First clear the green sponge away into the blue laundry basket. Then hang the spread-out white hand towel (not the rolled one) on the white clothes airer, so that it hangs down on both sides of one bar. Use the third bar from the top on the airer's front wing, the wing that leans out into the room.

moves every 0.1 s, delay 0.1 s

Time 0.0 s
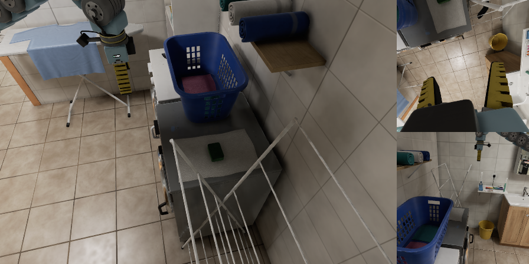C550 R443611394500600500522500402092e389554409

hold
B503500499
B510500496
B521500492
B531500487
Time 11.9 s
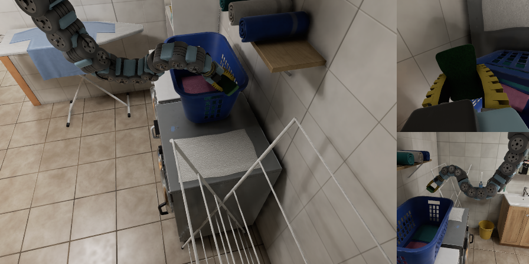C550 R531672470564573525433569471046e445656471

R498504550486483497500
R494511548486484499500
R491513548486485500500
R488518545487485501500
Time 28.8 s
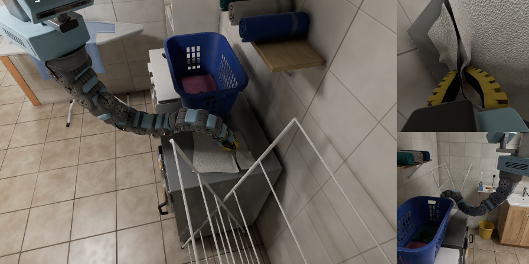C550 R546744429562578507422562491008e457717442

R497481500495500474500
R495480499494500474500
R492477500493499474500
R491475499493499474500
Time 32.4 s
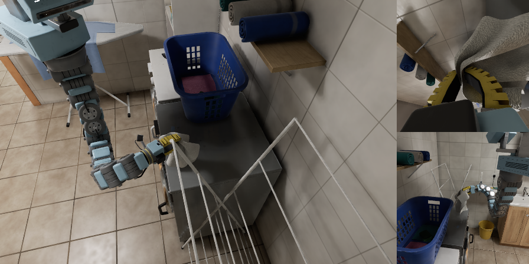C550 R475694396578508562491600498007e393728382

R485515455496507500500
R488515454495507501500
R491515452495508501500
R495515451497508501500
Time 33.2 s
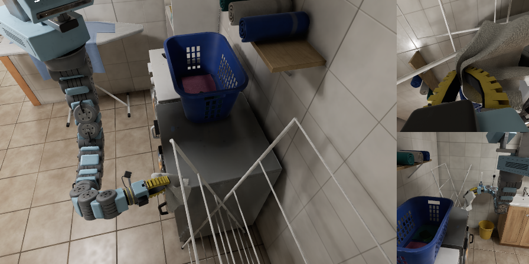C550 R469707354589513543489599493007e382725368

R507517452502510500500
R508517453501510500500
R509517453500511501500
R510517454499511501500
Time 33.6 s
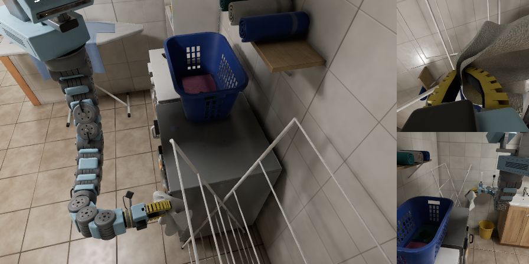C550 R472715332595511530489599497007e384723361

R510515459499510502500
R508511469499508502500
R505508479500507502500
R503505490
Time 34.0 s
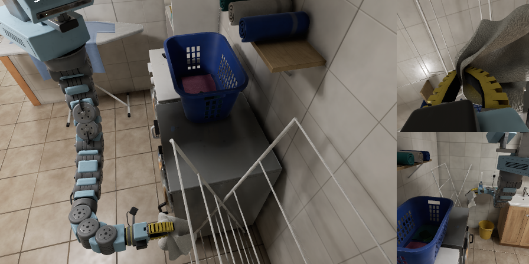C550 R475720319597513521487599497007e387720356

hold
hold
R501500500
hold
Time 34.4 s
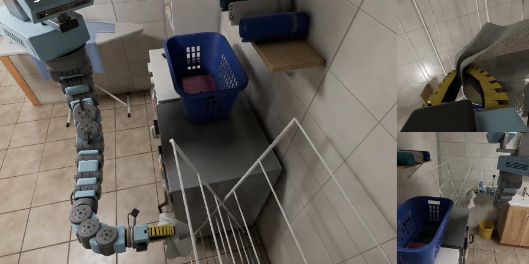C550 R475721317597514518486599498007e387720356

hold
hold
R507500500
R515501499500500499500
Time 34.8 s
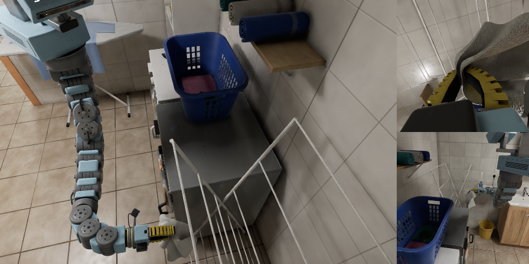C550 R476721317597514518486599498008e388720356

R528501501501500498500
R539501504501500498500
R547500508500500498500
R549502511
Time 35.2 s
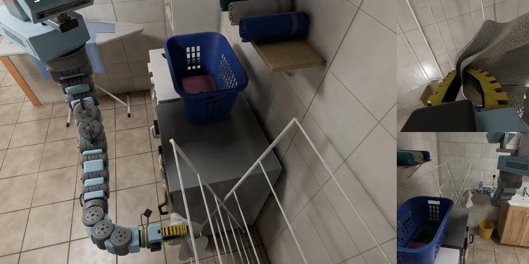C550 R490721318597511519489599498007e396719355

R547504514500499499500
R546503516500499500500
R543504514
R540508515499502501500
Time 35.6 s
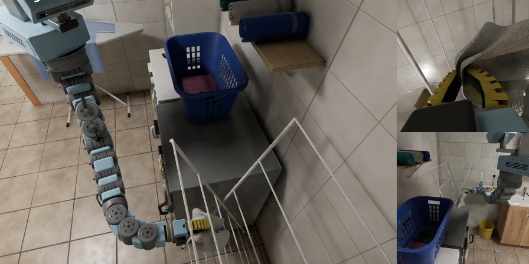C550 R513723325597511522490599498007e415715357

R537511512499504502500
R534514511499506503500
R532516511498506504500
R529519510498506505500
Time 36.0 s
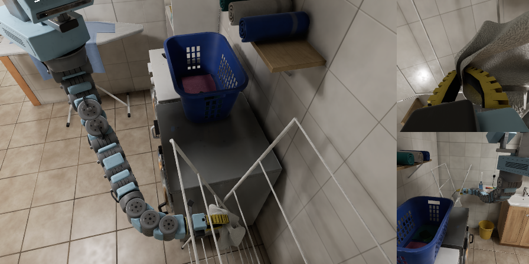C550 R529729331598515516486599497008e427715363

R523521507497506508500
R516523506496504510500
R509526504496503513500
R504528501497502515500
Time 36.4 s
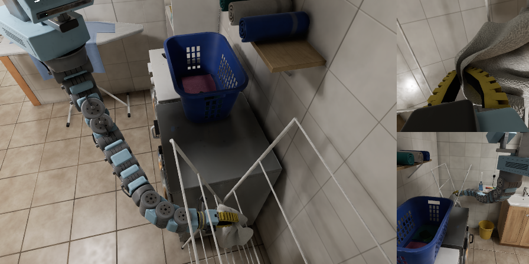C550 R536739333595530509471595492008e434715368

R502527501497502514500
R501525500497503512500
R503523503497503510500
R505521504496503507500
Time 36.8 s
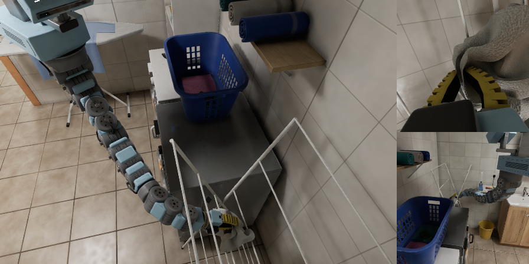C550 R537750334588547505454588490008e439713370

R506518504496503506500
R505516504497503505500
R504508503
hold
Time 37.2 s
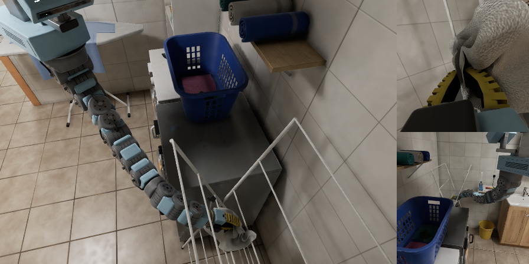C550 R539757336585553500448584488008e442715374

hold
hold
R500500500
hold
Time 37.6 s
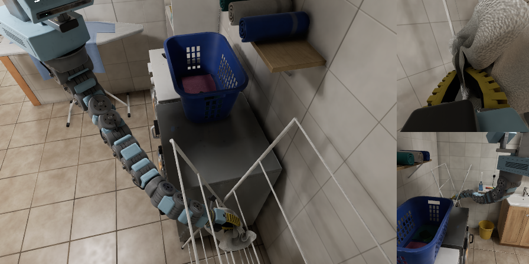C550 R539757336585553499447584488008e442715374

hold
hold
hold
hold
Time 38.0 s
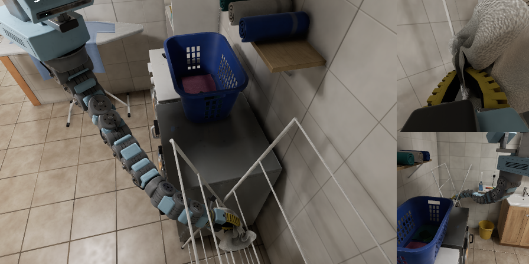C550 R539757336585553499447584488008e442715374

hold
hold
hold
hold
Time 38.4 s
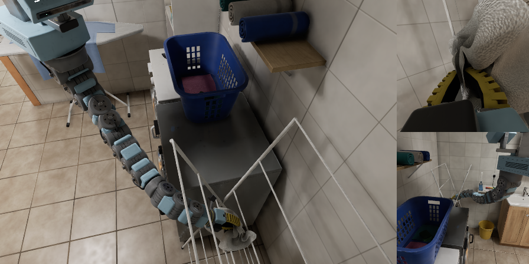C550 R539757336585553499447584488008e442715374

hold
hold
hold
hold
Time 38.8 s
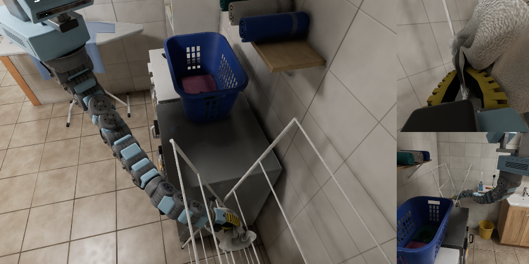C550 R539757336585553499447584488008e442715374

hold
hold
hold
hold
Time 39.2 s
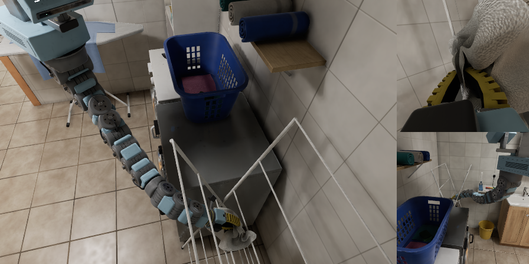C550 R539757336585553499447584488008e442715374

hold
hold
hold
hold
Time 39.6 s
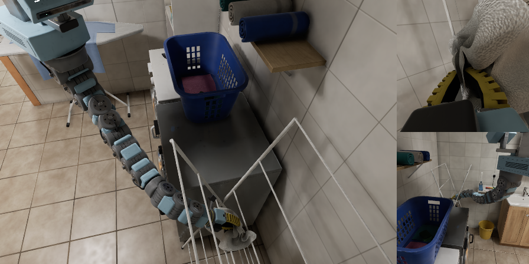C550 R539757336585553499447584488008e442715374

hold
hold
hold
hold
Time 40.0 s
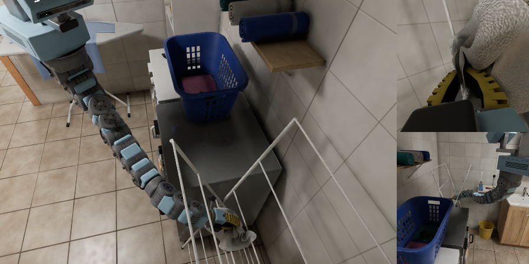C550 R539757336585553499447584488008e442715374

hold
hold
hold
hold
hold
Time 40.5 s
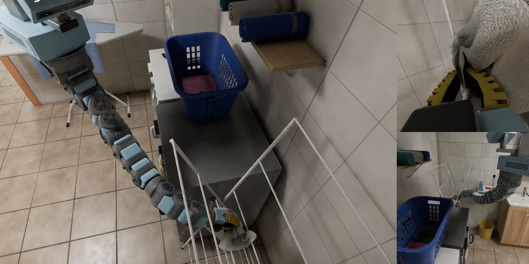C550 R539757336585553499447584488008e442715374

R500500500500501500532
hold
hold
hold
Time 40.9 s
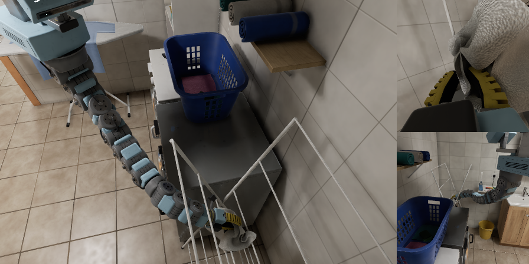C550 R539757336585553499447584488039e442715375

hold
hold
hold
hold
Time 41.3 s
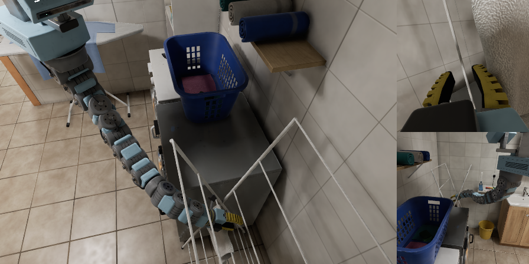C550 R540757336585553499447584488039e442715375

hold
R497496497501499498500
R494488492502499494500
R490478488503499491500
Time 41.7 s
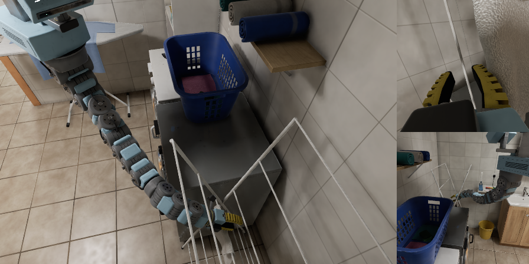C550 R538754334587549500451586489039e440715373

R487472489504498490500
R481471488504496491500
R473472488503493492500
R464476488503492495500
